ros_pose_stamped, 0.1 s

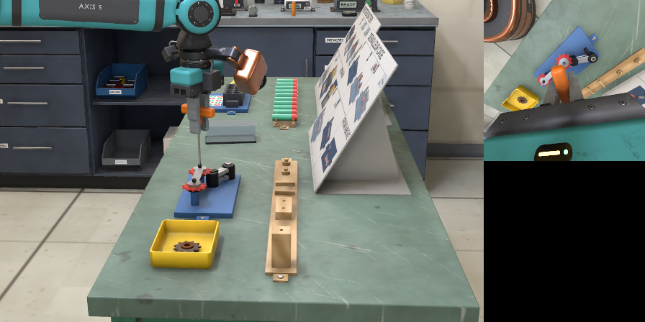R 609 211 145, 0 0 -100, 51 86 1, 16. Camera 786 -1182 556, -6 94 -33, 100 6 -1
pose: {position: {x: 0.6094, y: 0.2107, z: 0.1446}, orientation: {x: 0.264, y: 0.964, z: 0.003, w: 0.001}}
gripper: {position: 0.0161}

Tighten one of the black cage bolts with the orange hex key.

pose: {position: {x: 0.6095, y: 0.2088, z: 0.1438}, orientation: {x: 0.524, y: 0.852, z: 0.000, w: 0.000}}
gripper: {position: 0.0001}
